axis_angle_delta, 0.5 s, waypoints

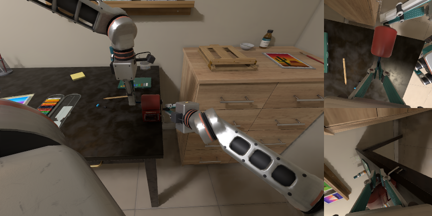R 607 350 42, 33 82 -47, -36 -35 -87, 15. L 498 457 96, 0 0 -100, -71 -70 0, 6. Camera 246 57 447, 56 51 -65, 68 -73 0

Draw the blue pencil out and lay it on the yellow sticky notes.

right position: -0.8 -2.1 1.0; rotation: -0.91 -0.41 -0.06 0.1; gripper: 3.5
left position: -4.8 5.3 0.0; rotation: -0.13 -0.28 0.95 0.4; gripper: 0.0
